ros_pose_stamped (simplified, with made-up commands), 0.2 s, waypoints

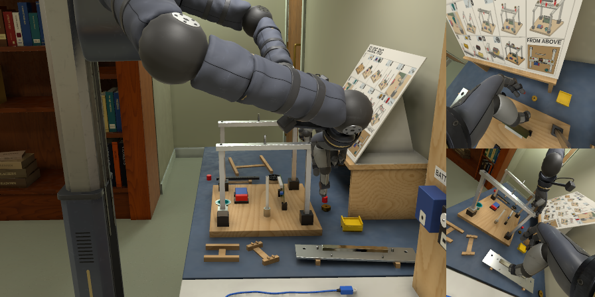R 458 -281 1023, 1 17 -99, 4 98 17, 41, tips 15 8 125, 15 86 126, 6 43 74, -10 40 66, -22 39 59. L 509 -16 996, 4 -31 -95, -70 -69 20, 41, tips 15 -19 125, 24 -75 125, 6 -75 125, -10 -40 66, -22 -39 59. Base. Camera 251 -1112 1362, 1 95 -30, 100 -2 -2
right_pose: {position: {x: 0.4583, y: -0.2815, z: 1.0231}, orientation: {x: 0.018, y: 0.996, z: 0.085, w: 0.002}}
right_gripper: {position: 0.0413}
right_thumb: {thumb_x: 0.0152, thumb_y: 0.0082, thumb_z: 0.1246}
right_index: {index_x: 0.0149, index_y: 0.0855, index_z: 0.1256}
right_middle: {middle_x: 0.0062, middle_y: 0.0434, middle_z: 0.0742}
right_ring: {ring_x: -0.0098, ring_y: 0.0401, ring_z: 0.0659}
right_little: {little_x: -0.0215, little_y: 0.0389, little_z: 0.0595}
left_pose: {position: {x: 0.5088, y: -0.0164, z: 0.9955}, orientation: {x: 0.916, y: -0.369, z: 0.076, w: 0.140}}
left_gripper: {position: 0.0414}
left_thumb: {thumb_x: 0.0148, thumb_y: -0.0187, thumb_z: 0.1245}
left_index: {index_x: 0.0240, index_y: -0.0751, index_z: 0.1253}
left_middle: {middle_x: 0.0063, middle_y: -0.0751, middle_z: 0.1250}
left_ring: {ring_x: -0.0099, ring_y: -0.0399, ring_z: 0.0659}
left_little: {little_x: -0.0216, little_y: -0.0395, little_z: 0.0593}
base: {forward: 0.0000, left: 0.0000, turn_left: 0.000}

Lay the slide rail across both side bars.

right_pose: {position: {x: 0.4588, y: -0.2808, z: 1.0229}, orientation: {x: 0.018, y: 0.996, z: 0.085, w: 0.002}}
right_gripper: {position: 0.0402}
right_thumb: {thumb_x: 0.0150, thumb_y: 0.0086, thumb_z: 0.1246}
right_index: {index_x: 0.0148, index_y: 0.0857, index_z: 0.1256}
right_ring: {ring_x: -0.0099, ring_y: 0.0401, ring_z: 0.0663}
right_little: {little_x: -0.0214, little_y: 0.0390, little_z: 0.0583}
left_pose: {position: {x: 0.5088, y: -0.0164, z: 0.9935}, orientation: {x: 0.915, y: -0.369, z: 0.077, w: 0.140}}
left_gripper: {position: 0.0411}
left_thumb: {thumb_x: 0.0150, thumb_y: -0.0192, thumb_z: 0.1246}
left_index: {index_x: 0.0240, index_y: -0.0736, index_z: 0.1252}
left_middle: {middle_x: 0.0062, middle_y: -0.0743, middle_z: 0.1249}
left_ring: {ring_x: -0.0099, ring_y: -0.0400, ring_z: 0.0657}
left_little: {little_x: -0.0214, little_y: -0.0395, little_z: 0.0593}
base: {forward: -0.0003, left: 0.0000, turn_left: 0.000}
